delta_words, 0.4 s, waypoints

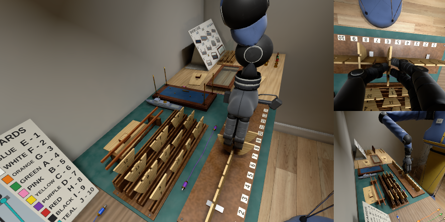R 165 400 357, -6 99 -10, -51 -12 -85, 3, tips 0 -14 176, 15 11 178, -15 11 178. Base. Camera 509, -7 59 80, 99 12 0

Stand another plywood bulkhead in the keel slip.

R right 0 open 14t500493500i500507500m500507500 B500500500
